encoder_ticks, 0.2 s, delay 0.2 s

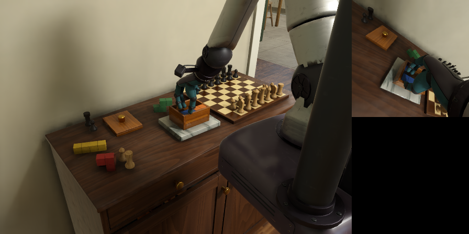R joints 11 33 15 126 10 -16 -17, 503 43 90, -1 3 -100, 100 10 -1, 29, tips 14 24 124, 24 69 125, 7 69 125, -10 40 66, -22 39 59. Torso joints 677. Base. Camera -211 449 537, 77 -39 -51, -46 -89 -1
2178,2427,2220,3479,2167,1871,1850,29,14,24,124,24,69,125,7,69,125,-10,40,66,-22,39,59,677,0,0,2048

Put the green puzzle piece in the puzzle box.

2117,2401,2165,3442,2223,1924,1849,31,15,24,124,24,70,125,6,70,125,-10,40,66,-22,39,59,677,0,0,2048
